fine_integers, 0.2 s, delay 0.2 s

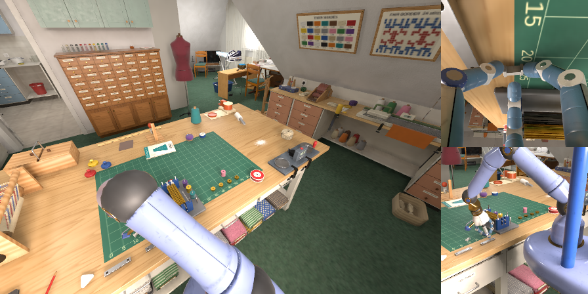R 473 138 20, 0 -39 -92, 90 -40 17, 24, tips 0 -23 146, 17 11 146, -15 8 145. Camera 14 106 749, 68 -42 -60, -52 -85 0
47333,13771,1973,23619,14797,-3058,2424,0,-2328,14638,1736,1065,14554,-1451,829,14461

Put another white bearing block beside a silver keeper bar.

47337,13763,1984,23621,14798,-3055,2822,0,-2599,14668,1970,1206,14585,-1651,929,14461
